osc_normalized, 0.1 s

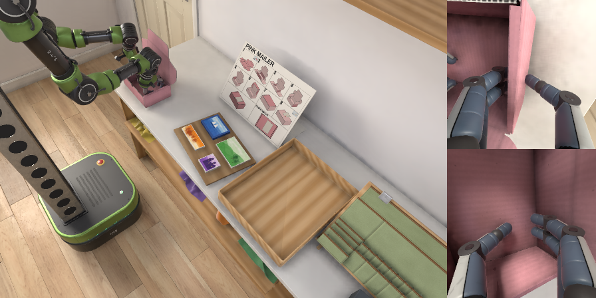R 517 -66 29, 42 24 -88, 91 -2 42, 28, tips 0 -23 145, 12 22 147, -12 22 147. L 501 88 30, 0 -26 -97, 1 97 -26, 9, tips 0 13 142, 12 -13 144, -12 -14 144. Base. Camera 9 -1153 1089, 40 45 -80, 77 -63 4

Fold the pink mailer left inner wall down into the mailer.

[0.000, 0.000, 0.000, 0.000, 0.000, 0.000, 0.21, 0.000, 0.000, 0.000, 0.000, 0.000, 0.000, 0.000, 0.000, 0.000, 0.000, 0.000, 0.000, 0.000, 0.000, 0.000, 0.76, 0.000, 0.008, 0.001, 0.000, 0.000, 0.000, 0.000, 0.000, 0.000, 0.000, 0.000, 0.000]
